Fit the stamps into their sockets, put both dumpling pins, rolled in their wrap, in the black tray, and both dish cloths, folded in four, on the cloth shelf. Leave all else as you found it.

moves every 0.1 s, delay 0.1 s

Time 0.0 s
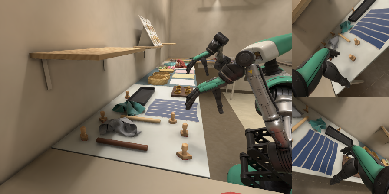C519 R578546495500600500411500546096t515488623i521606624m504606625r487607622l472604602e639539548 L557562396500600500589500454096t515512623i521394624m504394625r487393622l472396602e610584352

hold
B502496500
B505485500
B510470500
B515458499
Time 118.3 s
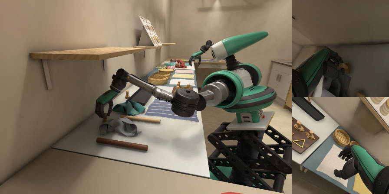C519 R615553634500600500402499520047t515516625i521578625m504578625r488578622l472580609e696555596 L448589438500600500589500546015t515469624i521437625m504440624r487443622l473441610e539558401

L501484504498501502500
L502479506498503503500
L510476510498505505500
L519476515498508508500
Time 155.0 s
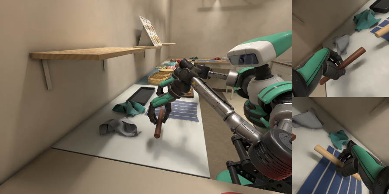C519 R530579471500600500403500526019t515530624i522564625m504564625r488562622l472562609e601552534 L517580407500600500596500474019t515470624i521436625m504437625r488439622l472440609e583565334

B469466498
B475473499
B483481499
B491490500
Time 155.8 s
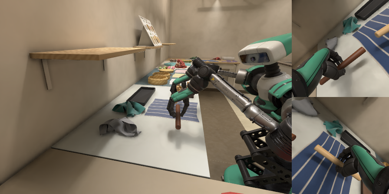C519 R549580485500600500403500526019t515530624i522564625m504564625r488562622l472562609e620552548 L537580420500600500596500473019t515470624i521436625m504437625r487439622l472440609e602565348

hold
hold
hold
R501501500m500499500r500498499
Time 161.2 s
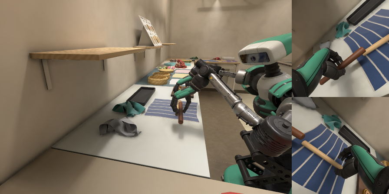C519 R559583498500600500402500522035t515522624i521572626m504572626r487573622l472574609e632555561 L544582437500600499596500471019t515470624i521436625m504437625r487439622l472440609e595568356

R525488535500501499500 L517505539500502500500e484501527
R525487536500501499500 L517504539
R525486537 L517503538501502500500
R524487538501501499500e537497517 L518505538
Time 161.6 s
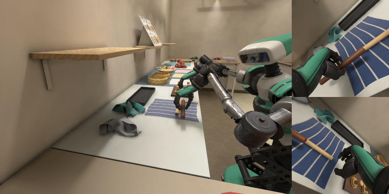C519 R569577514500600499403500523035t515522624i521572626m504572626r487573622l472574609e646555571 L551585454500600499595500469019t515470624i521436625m504437625r487439622l472440609e588569368

R523487537e538497515 L518505538500501500500
R522488535500501500500e536499511 L517505539500502500500
R521488532500501500500e535499509 L516505538
R518490528 L514507534
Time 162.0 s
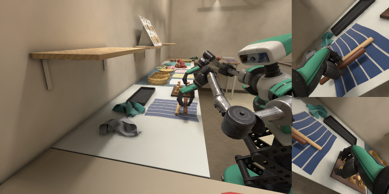C519 R579572530500600500403500524035t515522624i521572626m504572626r487573622l472574609e663555578 L558587471500600500594500466019t515470624i521436625m504437625r487439622l472440609e582570383

R511493517 L510510524
R504497507500501499500 L506513515500501500500
L503514507
L501512503
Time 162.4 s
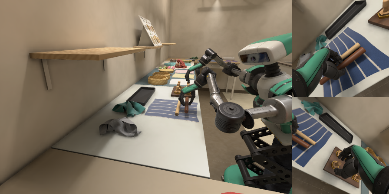C519 R585569538500600500403500525035t515522624i521572626m504572626r487573622l472574609e671554580 L563592483500600500594499466019t515470624i521436625m504437625r488439622l472440609e581571393

L500509501
L500506500
L500504500
L500502500
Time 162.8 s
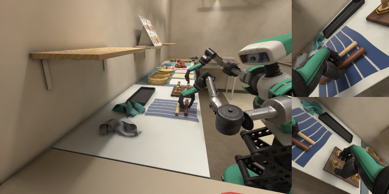C519 R584569538501600500403501526035t515522624i521572626m504572626r487573622l472574609e671554580 L563596484500600500594499465019t515470624i521436625m504437625r488439622l472440609e581574393

hold
L500500499
hold
hold
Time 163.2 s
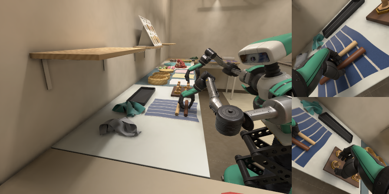C519 R584569538501600500403501526035t515522624i521572626m504572626r487573622l472574609e671554580 L563597484500600500594499465019t515470624i521436625m504437625r488439622l472440609e581574393

hold
hold
L500499501
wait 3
Lt500495499i500503499m500502499
Lt500499500i500501500m500501500r500501500
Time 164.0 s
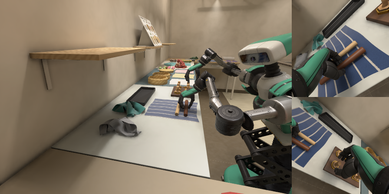C519 R584569538501600500403501526035t515522624i521572626m504572626r487573622l472574609e671554580 L563597484500600500594499465019t515470624i521436625m504437625r488439622l472440609e581574393

Lt500501500i500499500m500499500r500499500l500499500
Lt500501500i500498500m500498500r500498500l500498500
Lt500502500i500497500m500497500r500497500l500497500
Lt500502500i500497500m500496500r500496500l500496500
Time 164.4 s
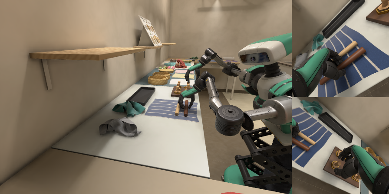C519 R584569538501600500403501526035t515522624i521572626m504572626r487573622l472574609e671554580 L563597484500600500594499465022t515472624i521435625m504436626r487438622l472439609e581574393

Lt500504500i500496500m500492500r500492500l500491500
Lm500492500l500491500
Ll500492500
Lm500497500
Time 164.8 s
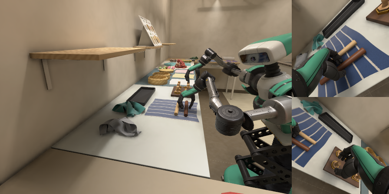C519 R584569538501600500403501526035t515522624i521572626m504572626r487573622l472574609e671554580 L563597484500600500594500465031t515476624i521431625m504429625r487430622l472431609e581574393

hold
hold
hold
R500500499t500503500i500498500m500499500r501498500l500499500 L501498500m500501500
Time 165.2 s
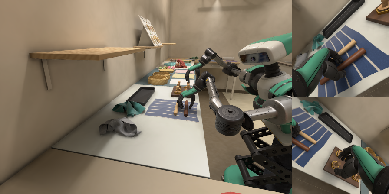C519 R584569538501600500403501526035t515522624i521572626m504572626r487573622l472574609e671554580 L563597484500600500594500465033t515476624i521430625m504427625r487429622l472427609e581574393

R500500498t500507499i500496499m500497499 L501495500e499495500
R500501497500499500500t500502500i500498500m500499500 L501491499m500502500e498493500
R500502495t500499500i500501500m500499500 L501488498m500502500e499493500
R499504491500499500500i500501500 L501485497
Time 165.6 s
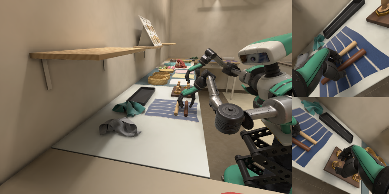C519 R584570537501600500403501525029t515526624i521569625m504571625r488571622l472574609e670555580 L563594483500600500594499465033t515477624i521430625m504428625r487429622l472427609e581572393

R499507486500498500500i500501500 L502484493
R498512478500498500500 L503490484
R497514470500498500500 L504495475
R498516466500497500500 L505498470
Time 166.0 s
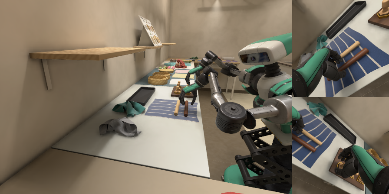C519 R584574530501600500403501523032t515523624i521570625m504570625r488571622l472573609e667555579 L564589479500600500594500465032t515477624i521430625m504429625r487429622l472427609e581570391

R499516465500497500500 L506499468
R499517466500497501500 L506499467
R498518466e477501492 L504500467
R497519468500498500500 L504501470500501500500
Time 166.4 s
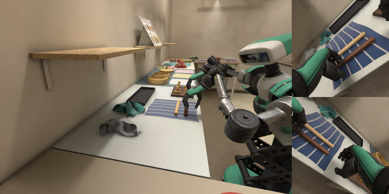C519 R583581515500600500402500518032t515523624i521570625m504570625r488571622l472573609e658557577 L567589465500600500594500465032t515477624i521430625m504429625r487429622l472427609e584572378

R498518471500497500500 L503501474
R499519479 L503506481
R499519488 L503510489e507500486
R500519495 L502513496
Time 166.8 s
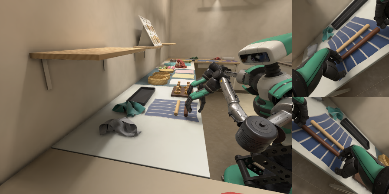C519 R582590504500600501401500516032t515523624i521570625m504570625r488571622l472573609e649558573 L568591455500600500593500464032t515477624i521430625m504429625r487429622l472427609e590573366

R501517499 L500513500
R501513501 L500511501
R500510501 L500509500
R499507500e502499501 L500506499
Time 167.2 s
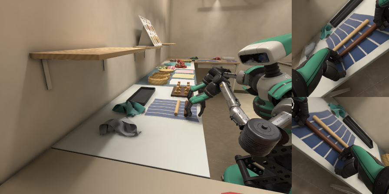C519 R582597503500600500401500516032t515523624i521570625m504570625r488571622l472573609e649562573 L568596454500600500593500464032t515477624i521430625m504430625r487429622l472427609e591574363

R499505500 L501506499
R499503500 L501503500
L501502501
Rm500501500 L500501501
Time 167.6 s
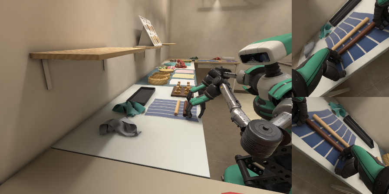C519 R582598503500600500401500516032t515523624i521570625m504570625r488571622l472573609e649562573 L568598454500600500593500464032t515477624i521430625m504430625r487429622l472427609e592575363

hold
hold
R500502500500499501500m500501500 L500501500500500501500
R501503500500499502500 L500501500501500503500
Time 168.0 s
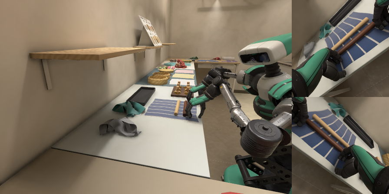C519 R582598503500600500401500516032t515523624i521570625m504570625r488571622l472573609e649562573 L568598454500600500593500464032t515477624i521430625m504430625r487429622l472427609e592575363

R501503500500500503500 L500501500501500503500
R501504500501500503500 L500502500501500503500
R500504500501500502500t500500501
hold
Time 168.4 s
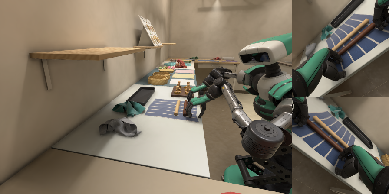C519 R582598503495600501401495515032t515523624i521570625m504571625r488571622l472573609e650562574 L568598454495600502593505464032t515477624i521430625m504430625r487429622l472427609e592575362

hold
R500505501
Rt500503500i500498500m500498500r500497500l500497500 Lt500498500i500501500m500503500r500503500l500503500
Rt500506500i500495500m500495500r500495500l500495500 L499503501t500496500i500503500m500505500r500505500l500505500
R499505501r500495500l500495500 Lm500505500r500505500l500505500
Rt500506500i500495500m500495500r500495500l500495500 L498503500t500495500i500503500m500505500r500505500l500505500
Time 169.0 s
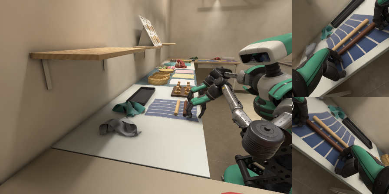C519 R582598503495600501401495515030t515524625i521569625m504569625r488568622l472571609e650562574 L569598454496600502593505464030t515477624i521431625m504432625r487431622l472429609e592575362

Rt500507499i500495500m500495500r500495500l500495500 Lt501495500i500503500m500505500r500505500l500506500
Rt500508499i500495500m500495500r500494500l500495500 Lt500495500i500503501m500505500r500505500l500506500
Rt500508499i500495500m500495500r500494500l500495500 Lt500494500i500503501m500505500r500505500l500506500
Ri500495500m500495500r500494500l500495500 Lt500493500i500504500m500505500r500505500l500506500
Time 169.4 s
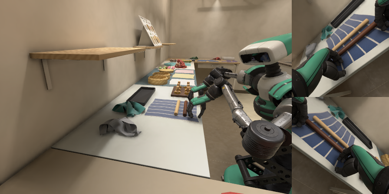C519 R582598503495600501401495515020t515527625i521562625m504563625r488562622l472565609e650562574 L568598454496600502593505464023t515475625i521435625m504438625r487438622l472436609e592575362

Rt500506500i500495500m500495500r500494500l501495500 Lt500493500i500506500m500505500r500505500l500506500
Rt500507500i500495500m500495500r500494500l501495500 Lt500493500i500506500m500505500r500505500l501506500
Rt500507499i500495500m500495500r500495500l500495500 Lt500492499i500506500m500505500r500505500l501505500
Rt500509499i500495500m500495500r500495500l500495500 Lt500491499i500507500m500505500r500505500
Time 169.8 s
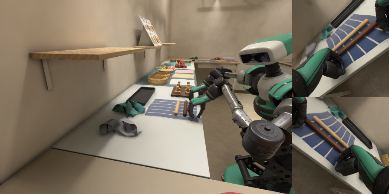C519 R582598503495600501401495515012t515530625i521556626m504557625r488554622l473559609e650562574 L568598454496600502593505464013t515470625i521440626m504444625r487444622l472444610e592575362

Rt500509499i500494500m500495500r500494500l500495500 Lt500492499i500507500r500504500
Ri500494499m500495500l500495500 Lt500493500
Rt500507500i500495499m500495500l500495500 Lt500494500i500507498m500505500r500505500l500504500
R498505501t500507500m500496500r500499499 L497503501t500494500
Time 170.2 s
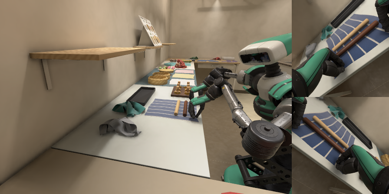C519 R582598503495600501401495515000t515536625i521550625m504551625r488548622l472552609e650562574 L568598454495600502593505464000t515462625i521448626m504449625r487449622l473447610e592575362

R497505501t500508499 L496503502t500492500
R495506502t500510499 L495503503i499500500m500501499
R494505502t501509497i500497499m500498499 L495504503t501491497i499503499m500503499
R495505501t501512496i499495498m501497499 L495504502t502487496i499507498m500504498
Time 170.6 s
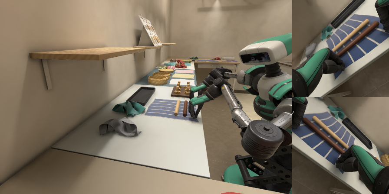C519 R581598503495600501401495515000t515539626i521549625m504547626r488547621l472549609e650562574 L568598455495600502593505464000t514460626i522450625m504452626r487453622l473451610e592575363

R495505501t501514496i499494498 L494504501
R496504501 L494503501
R496504501 L495503501
hold
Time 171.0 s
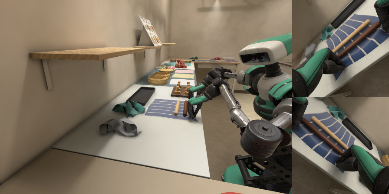C519 R580598503495600501401495515000t514541626i521550625m504547626r488547621l472549609e649562573 L566598455495600502593505464000t514459626i521452625m503453626r487453622l473451610e592575363

R498504501
R498504501 L498503500
hold
hold
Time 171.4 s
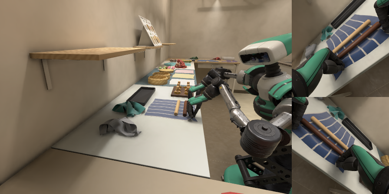C519 R579598504495600501401495515000t514541626i521550625m505547626r488547621l472549609e649562573 L565598456495600502593505464000t514459626i521452625m503453626r487453622l473451610e592575363

hold
R499502501 L499501499
R500500501500500499500 L499499499
R500495502500501499500 L499493499500499499500
R501490502500501499500 L500488499499499499500
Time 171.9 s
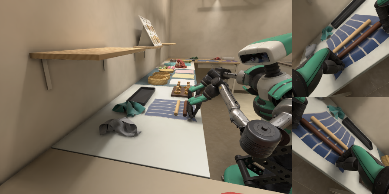C519 R579598504496600501401496515000t515541626i521550625m504547626r488547621l472549609e649562573 L565597455496600502593505465000t514459626i521452625m503453626r487453622l473451610e592575363

R501487501500501498500m500497498 L501486499499499498500
R501488500 L500488499
R500491500 L500492499
R500495500500500499500 L500495500500500499500t501496499i499500500m501499500r500498500
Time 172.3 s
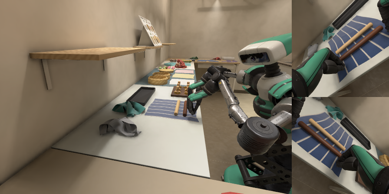C519 R579593504498600501401498517000t514541626i521550625m504547626r488547621l472549609e648560573 L565592455498600501594502466000t514459626i521452625m503453626r487453622l473451610e590573365

R500498500t501502499i500501500m500503500r500504500l500504500 L500497500t501498499i500498501m501497500r500496500l500497500
hold
hold
Rt500503498i500498499m500501499 L500500500t501497498m500500499
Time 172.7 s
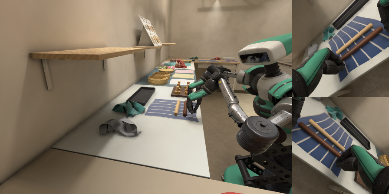C519 R579592504499600501401499517000t515541625i521552626m504550626r488550621l472552609e648560572 L565591455499600501594502466000t514459625i522449626m504450626r487449622l473448610e590573365

Rt500504498i500497499m500500499 Lt501496498i499502499
R500500501500501500500t500500499i500501500m500503500r499504501l500503500 L500500500500499500500t501500499i499498500m500497500r500497500l499496500
R501500502t500490500i500512501m500509500r500509501l499512501 L500500499t501510501i500488501m500491501r500492500l499491501
R501500504500501500500t500480500i501519500m500520501r500521501l499519501 L499501496499499500500t501520500i501479500m500480501r500480501l499481500
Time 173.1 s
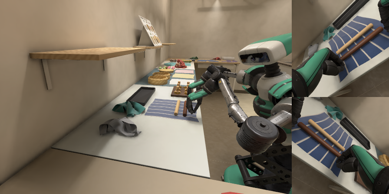C519 R579592505499600501402499517000t515541625i521552626m504551625r487553622l472554609e648560572 L565591455499600501594502466000t514459624i521448626m504448625r487448622l472446610e590573365

R501500505499502500500t500479500i500520500m500516500r501516500l500516500 L498501494499498500500t500520500i500481500m500478500r500483500l501484500
R502501507499503499500i499514499m500514500r500510499 L497501492500497499500t500514499i500486499r501490499l501489499
R502502510500504499500m500508500r500507499l501507499 L496502491500496499500m500493499r500492499l501491499
R501502510500504499500 L496502491500496499500
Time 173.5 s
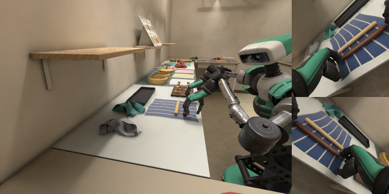C519 R580592507500600500402500521037t515520625i521573626m504571625r488570622l472572610e649560573 L564591452499600500595501470038t515480624i521427626m504426626r488430622l473428610e591573364

R501501509500503499500 L497502492500496499500
R501501506500502500500 L498501494l500499500
R500501504500502500500 L499501496499499500500
R500501502
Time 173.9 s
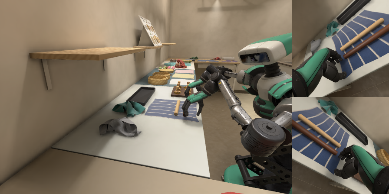C519 R580593511500600500403500525041t515519625i521575625m504574626r488575621l472576609e652560574 L563592449500600500597500474041t515481624i521425625m504426625r487425622l473423609e592573362

hold
hold
R500500500 L501501500
R500501501 L501502500
R500504500 L501504500
